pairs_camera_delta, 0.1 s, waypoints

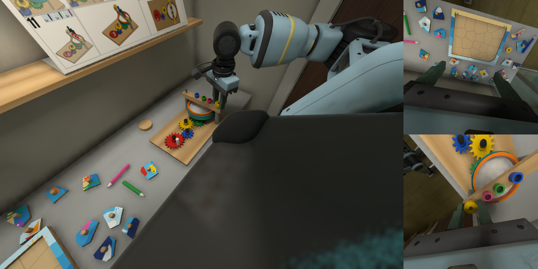R 63 -117 542, 0 62 79, -53 -67 52, 29. L -434 202 138, 0 62 78, -58 64 -51, 110. Base. Head -55 52. Camera 1237, 0 -62 -78

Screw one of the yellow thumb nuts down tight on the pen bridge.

R: position x=+0 y=+0 z=-2 rotation rx=+0.1 ry=+2.8 rz=+3.9 grip=-29 | L: position x=+1 y=+0 z=-1 | base forward=+1 left=+0 turn_left=+0.0 | head pan=+0.2 tilt=-0.1
